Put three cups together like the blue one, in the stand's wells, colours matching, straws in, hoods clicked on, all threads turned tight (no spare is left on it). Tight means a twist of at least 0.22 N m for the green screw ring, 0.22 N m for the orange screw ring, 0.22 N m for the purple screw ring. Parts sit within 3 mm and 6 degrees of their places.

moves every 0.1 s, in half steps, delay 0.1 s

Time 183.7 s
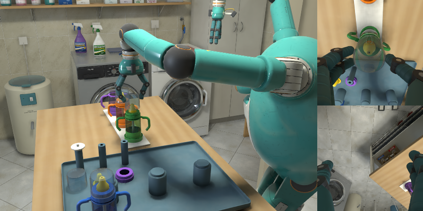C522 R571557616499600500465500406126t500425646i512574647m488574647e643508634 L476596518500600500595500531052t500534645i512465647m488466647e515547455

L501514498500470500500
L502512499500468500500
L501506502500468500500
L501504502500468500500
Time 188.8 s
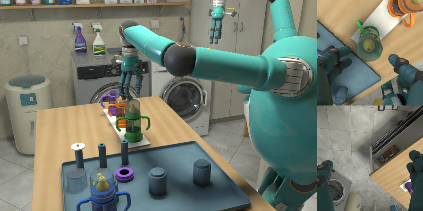C522 R571557616499600500465500406126t500425646i512574647m488574647e643508634 L476592519500600500546500589064t500541645i512460646m488460646e516546455

hold
hold
L500506500
hold
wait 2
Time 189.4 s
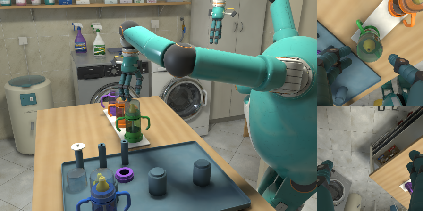C522 R571557616499600500465500406126t500425646i512574647m488574647e643508634 L476593519500600500546500589064t500541645i512460646m488460647e515546455

B500500499
B501499493
B502498480
B504496466
B506494453
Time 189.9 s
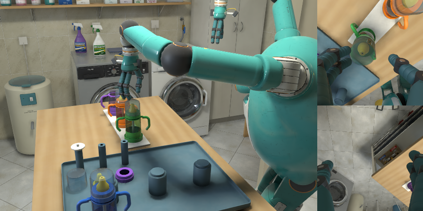C522 R574557619499600501461500408126t500425646i512574647m488574647e646508634 L476593525500600501550500587064t500541645i512460646m488460647e514546459

B507493442
B508492434
B508492429
B508492426
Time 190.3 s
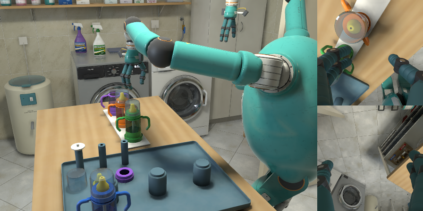C522 R591557631499600500445500417126t500425646i512574647m488574647e663508633 L478593556500600500565500576064t500541645i512460646m488460647e503546482

B508492428
B508492432
B507492438
B506494448
